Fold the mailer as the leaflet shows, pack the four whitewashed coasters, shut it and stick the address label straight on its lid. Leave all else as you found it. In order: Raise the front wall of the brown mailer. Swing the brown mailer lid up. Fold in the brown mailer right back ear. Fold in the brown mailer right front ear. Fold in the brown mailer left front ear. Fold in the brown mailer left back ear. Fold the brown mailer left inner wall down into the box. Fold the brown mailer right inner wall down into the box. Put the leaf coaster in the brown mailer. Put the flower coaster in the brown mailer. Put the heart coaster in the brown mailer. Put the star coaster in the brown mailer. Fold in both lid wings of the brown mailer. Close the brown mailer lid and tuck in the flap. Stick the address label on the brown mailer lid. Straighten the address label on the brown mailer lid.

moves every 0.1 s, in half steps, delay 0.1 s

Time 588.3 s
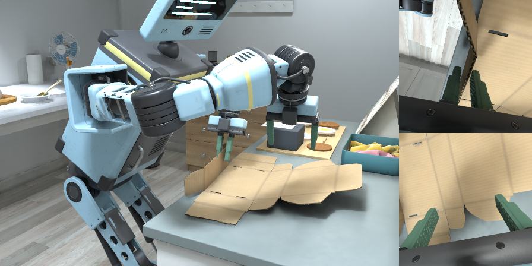C515 R556572486512594532593501462090e478542449 L517601538485593468592501462015e572552617

L500500500502500501515
hold
hold
hold
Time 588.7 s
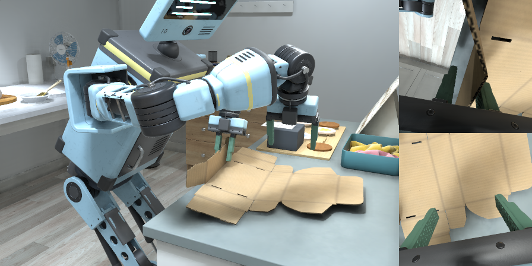C515 R556572486512594532593501462090e478542449 L517601538485594469592502462030e572552616

R502500501500500500505 L499498502500500500504
R516506502 L500484504
R529512503 L503470508500500500503
R533514502 L505464508
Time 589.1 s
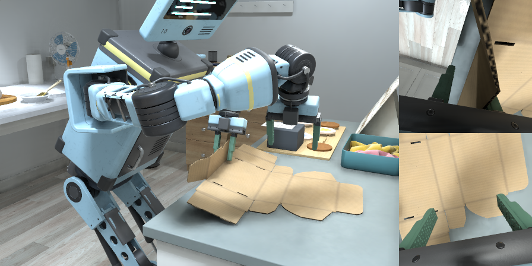C515 R558573486512594532593501462095e480543451 L517599538485594469592502462037e572551617

R534512500 L503464510500500500503
R533514498e523498518 L504466512
R531514497500500500503e523498518 L509470514498500499510e502478522
R530512499e524502520 L521482528496500500500
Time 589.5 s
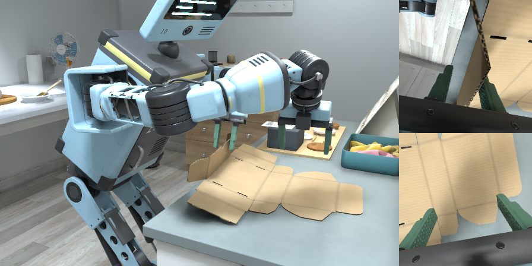C515 R566577486512594532593501462096e486543455 L518591541485594468592502462047e572546621

R532514502e524500520 L533494541492500503510
R533520502500500500503 L541502548490500505500
R534516500501500498505 L545500550490500503510
R533512498 L544502547490500503500
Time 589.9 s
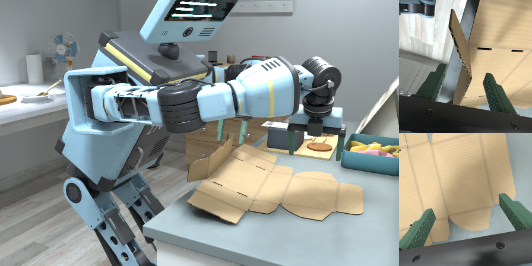C515 R573580486512594532593501463103e492544460 L526590550483591462592501462067e573550639

R533516498500500500500 L542508546490500505510e484516597
R535514499 L542506546490500505500e477512596
R537514499500500500504 L544508547490500503505
R537516499 L544522541
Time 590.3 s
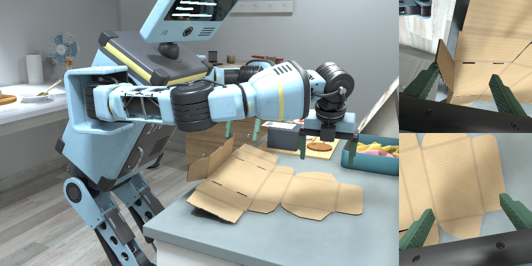C515 R580583485512594533593501463107e499544468 L535591560481587455592500462085e568553660

R535518499 L546536535498500499505
R535514499 L550542530500500500500
R533514498 L546544526
R520508499 L528542515
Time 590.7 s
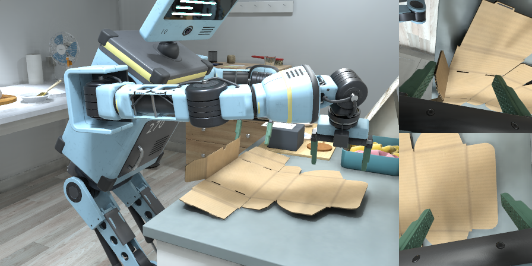C515 R588586485512594533593501463107e507544480 L546598568480587454592500461090e564558671

R506502500 L509536505
L499532497
L499528497
L500518500
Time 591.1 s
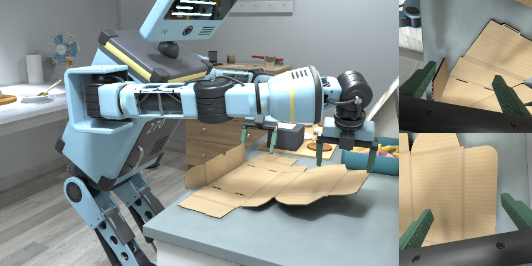C515 R589587485512594533593501463107e508544482 L548606569480587454592500461090e563561671

hold
L500500500
hold
hold
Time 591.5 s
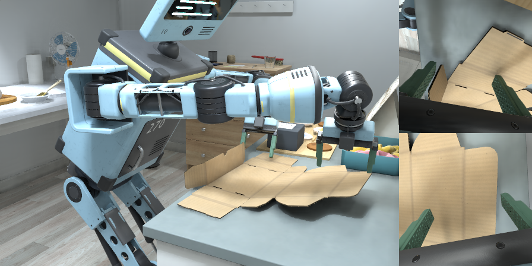C515 R590587485512594533593501463107e508544482 L548608569481587454592500461090e563561671

hold
hold
hold
L502502501
L502504501
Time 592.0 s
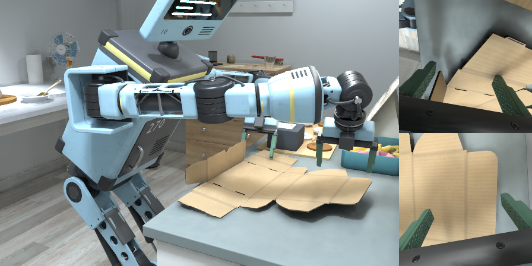C515 R590587485512594533593501463107e508544482 L548608569481587454592500461090e563561671

L502506501
L500506500
L500506500500498500500
L500504500
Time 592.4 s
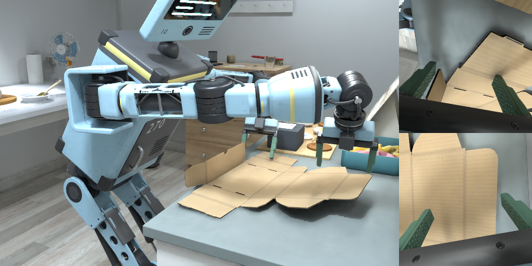C515 R590587485512594533593501463107e508544482 L548609569481587454593500462090e562562671

L500504500
L500504500
L500506500
L502506501
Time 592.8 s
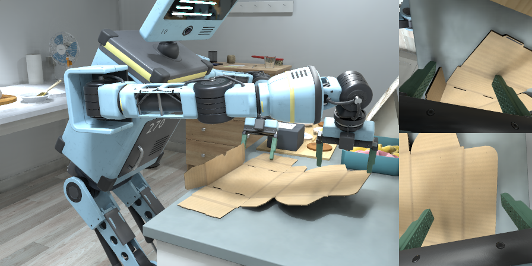C515 R590587485512594533593501463107e508544482 L548610569481587454593500462090e562562672

L500500500
hold
hold
hold
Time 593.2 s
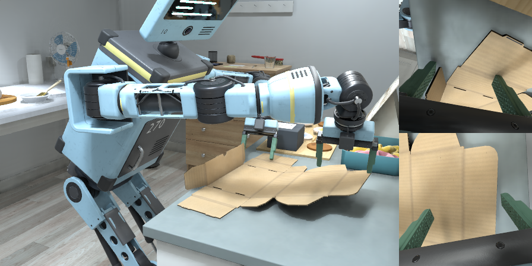C515 R590587485512594533593501463107e508544482 L548610569481587454593500462090e562562672

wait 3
L500506500
L500512500
L500516500
L500518500
L500518500
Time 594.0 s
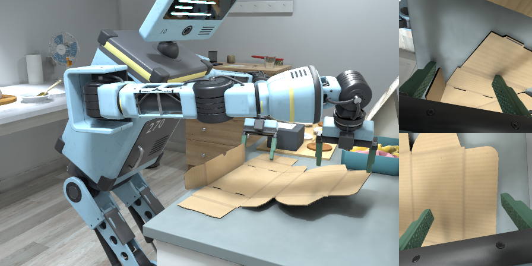C515 R589587485512594533593501463107e508544482 L548610569483586453593498462089e562563672

L500520500
hold
hold
L500522500
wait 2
R501504492500504500500 L500502504
R498506484500510500500 L503484510
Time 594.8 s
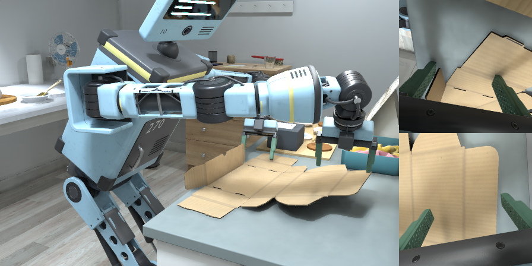C515 R589587485513594532592501462107e507545481 L548610569482586453593498462090e562562672

R495506481500512500500 L509478514
R492502482500512500500 L514484518
R493504484500512500500 L515492521
R494508483500510500500 L515496517500502500500
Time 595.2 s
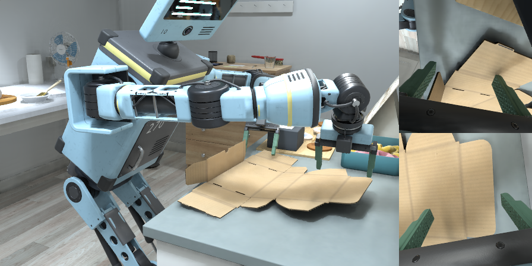C515 R588588481515594531588501453107e504546475 L551606573481587454593500462090e560561676

R495508481500510500500 L522500500503508499500
R496506483500512500500 L531502482507516498500
R496508481500512500500 L534502473509518499500
R495510481500510500500 L532504474509518499500
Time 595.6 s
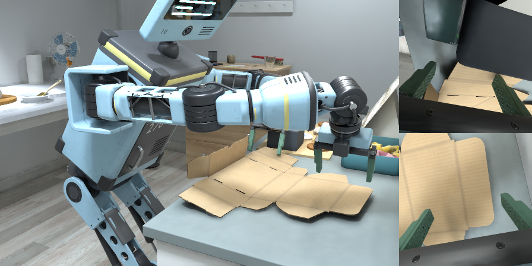C515 R587590477518594529584501446107e501547471 L557607570477588459589501454090e563561670

R495514490500506500500 L534504474508520497500
R498518499 L534504474508518497500
R499520502 L523506485504510500500e512494470
R500518500 L508510495
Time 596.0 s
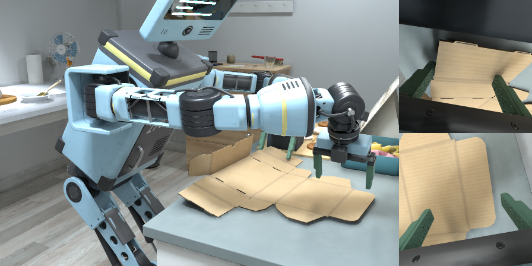C515 R587593476519594529583501444107e500549469 L563607566474591467582503443090e567561661

R500512500
hold
hold
hold
L499508502
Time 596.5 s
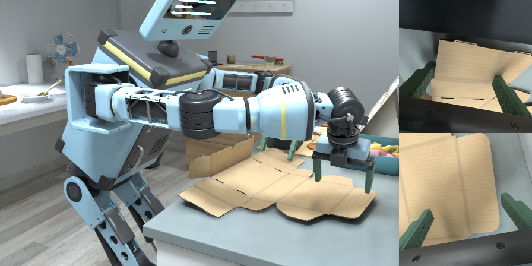C515 R586595476519594529583501444107e500550469 L563608566475591466582502443090e567561661

L499510502
L499512502502498501500
L500500500500500500500
L500498500501500503500
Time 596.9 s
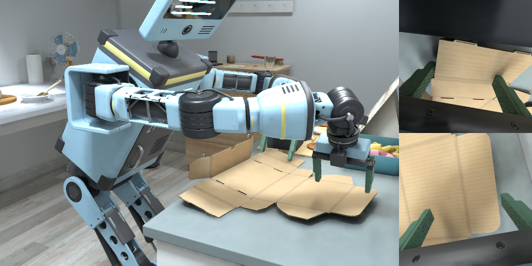C515 R586595476519594529583501444107e500550469 L563608566476591466582500443090e567561661

L500500500
hold
hold
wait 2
L499506502502498501500
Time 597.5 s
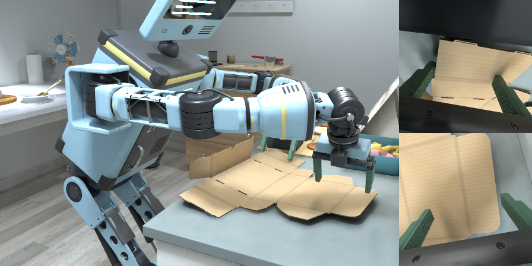C515 R587595476519594529583501444107e500550469 L564608566475591466582501443090e567561661

L499512502
L500516500
L500516500
L501512498501500503500
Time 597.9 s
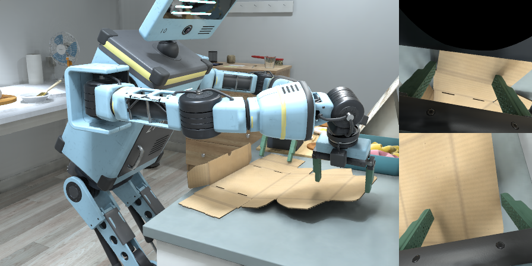C515 R586595476519594529583501444107e500550469 L563610566475591466582501443090e567562661

L500514500
L500518500
L500520500
hold
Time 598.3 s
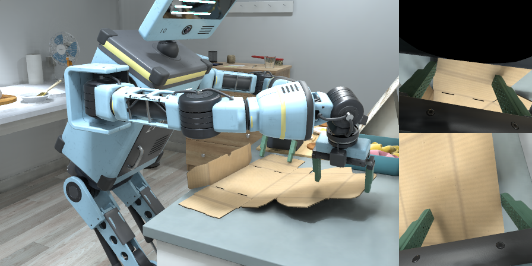C515 R586594476519594529583501444107e500550469 L563610566476591465582500443089e567562662

L500520500
hold
L500520500
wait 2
L500522500
hold
L500524500
hold
L500526500
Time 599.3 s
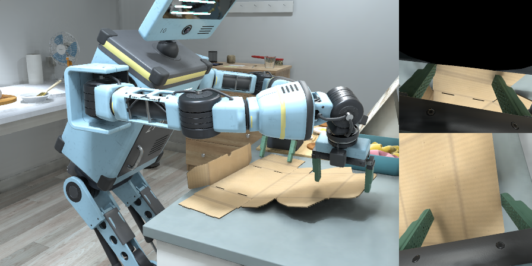C515 R586594476519594529583501444107e500550469 L563610566477590464582498443089e567562662

hold
hold
R503510497500504500500
R503516497500506500500
R504520495500508500500
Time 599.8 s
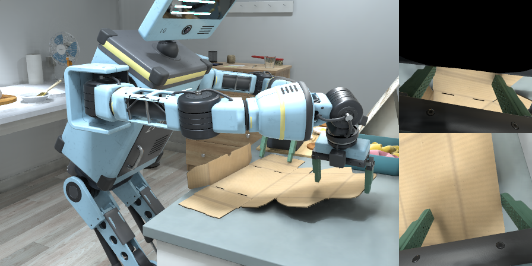C515 R586596476520594528581500442107e499551468 L563610566477590464582498443089e567562662

R504518495500508500500
R501512498
R499506502
R499504504
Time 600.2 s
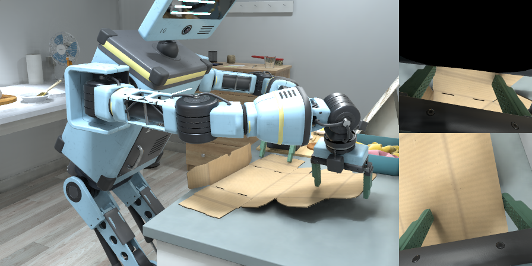C515 R586598475521594527579500439108e498552467 L563610566477590464582498443089e567562662

R499502504
R496492505
R495482507
R493472508
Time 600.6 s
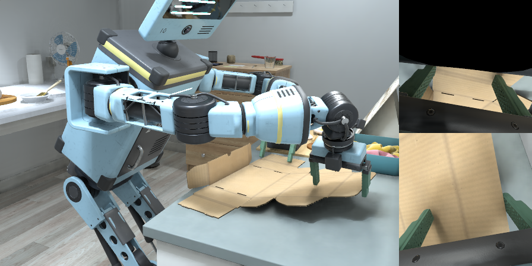C515 R585596476522594527579500438108e497551465 L563610566477590464582498443089e567562662

R492466510
R491460512
R490458513
R488458515
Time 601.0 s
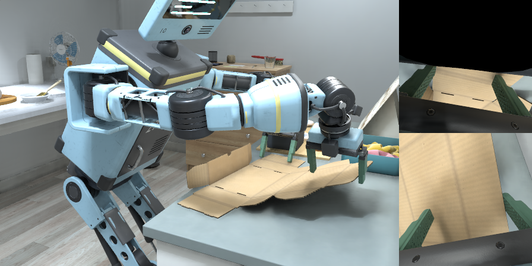C515 R582587478521594527579500438108e495547463 L563610566477590464582498443089e567562662

R483456515e486474486
R478452519
R472450521
R470452527499500504500
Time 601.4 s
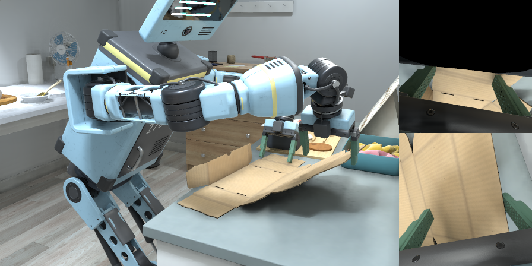C515 R577576482521594527579500439108e491542459 L563610566477590464582498443089e567563662

R470456527496500505495
R472458528493498506500
R473462526493498508493
R471464525493500508500
